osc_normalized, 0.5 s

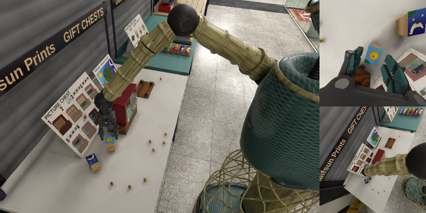R 844 -97 120, 0 0 -100, 99 12 0, 60. Base. Camera 621 647 987, -3 -75 -66, -100 0 5

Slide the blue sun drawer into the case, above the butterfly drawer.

[0.006, -0.001, -0.146, -0.005, -0.004, -0.009, -0.03, 0.000, 0.000, 0.000]
